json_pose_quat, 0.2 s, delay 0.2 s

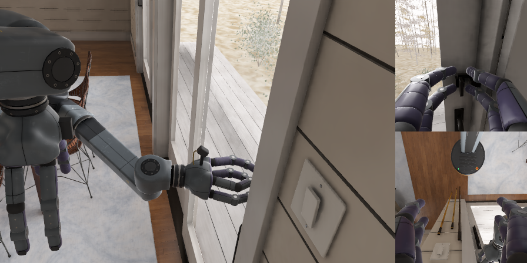R 425 -138 1419, -1 1 -100, -1 100 1, 151, tips 22 -87 176, 22 87 176, -22 87 176, -22 -87 176. L 880 17 1273, 98 -19 -4, -19 -98 0, 20, tips 22 20 176, 22 -19 176, -22 -19 176, -22 19 176. Camera 550 -587 1831, 23 81 -53, 97 -23 8
{"right": {"position": [0.425, -0.138, 1.419], "rotation": [0.003, 0.004, -1.000, -0.004], "gripper": 0.151, "thumb": [0.022, -0.087, 0.176], "index": [0.022, 0.087, 0.176], "middle": [-0.022, 0.087, 0.176], "ring": [-0.022, -0.087, 0.176]}, "left": {"position": [0.880, 0.017, 1.273], "rotation": [0.068, 0.716, -0.071, 0.691], "gripper": 0.020, "thumb": [0.022, 0.020, 0.176], "index": [0.022, -0.019, 0.176], "middle": [-0.022, -0.019, 0.176], "ring": [-0.022, 0.019, 0.176]}}

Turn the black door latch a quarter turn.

{"right": {"position": [0.425, -0.137, 1.420]}, "left": {"position": [0.884, 0.017, 1.273], "rotation": [0.074, 0.716, -0.066, 0.691], "gripper": 0.005, "thumb": [0.022, 0.012, 0.176], "index": [0.022, -0.011, 0.176], "middle": [-0.022, -0.011, 0.176], "ring": [-0.022, 0.011, 0.176]}}
